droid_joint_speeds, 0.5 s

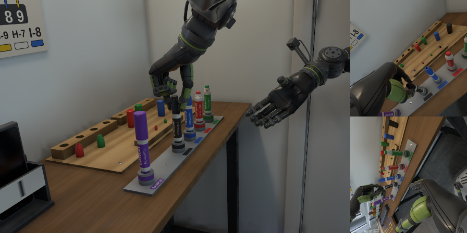R joints -22 11 -36 110 50 -37 76, 232 113 839, -6 100 8, 61 10 -79, 96, tips 15 -12 123, 21 106 124, 4 106 125, -13 107 122, -28 104 102. L joints -7 70 -30 134 12 -68 76, 334 308 854, 0 0 -100, -97 -23 0, 5, tips 14 -33 125, 17 -61 125, 7 -44 69, -10 -42 62, -21 -41 56. Torso joints 477. Camera -161 775 1045, 70 -65 -30, -70 -71 -6

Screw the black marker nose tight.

[0.00, 0.00, 0.00, 0.00, 0.00, 0.00, 0.00, 0.00, 0.000, 0.000, 0.000, 0.000, 0.000, 0.000, 0.000, 0.000, 0.000, 0.000, 0.000, 0.000, 0.000, 0.000, 0.000, 0.00, 0.00, 0.00, 0.00, 0.00, 0.00, 0.00, 1.00, -0.006, -0.006, 0.000, 0.008, 0.004, 0.001, 0.000, 0.000, 0.000, 0.000, 0.000, 0.000, 0.000, 0.000, 0.000, 0.000]
